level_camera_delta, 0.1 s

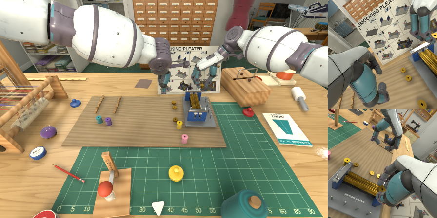R 205 420 680, -1 100 -1, -100 -1 7, 17, tips 22 39 153, 34 76 154, 9 77 155. L -2 418 623, 0 100 0, 6 0 -100, 14, tips 24 -34 133, 26 -82 135, 9 -55 93. Base. Head 0 41. Camera 583, 0 66 75, 100 0 0

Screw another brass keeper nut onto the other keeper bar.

R505508528501495498485t502514496i499493498m500493497 L500500500500500500501t500500500i500500500m500500500 B500500500 E500501
